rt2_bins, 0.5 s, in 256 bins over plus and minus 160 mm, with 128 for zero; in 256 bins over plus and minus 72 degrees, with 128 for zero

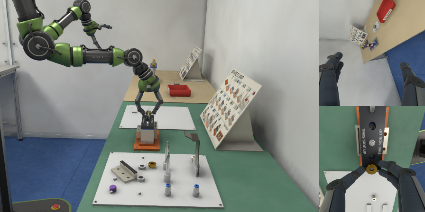R 583 -220 913, 0 0 -100, -99 16 0, 30, tips 0 -24 145, 12 23 146, -12 23 146. L 469 490 1170, 71 50 -50, -41 -28 -87, 126, tips 0 75 145, 12 -74 147, -12 -74 147. Base. Camera 297 -1366 1282, 27 92 -28, 96 -27 4

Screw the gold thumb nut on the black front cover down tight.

0 128 128 128 128 128 126 218 128 132 128 128 122 128 128 122 128 128 128 128 128 128 128 0 128 128 128 128 128 128 128 128 128 128 128 128
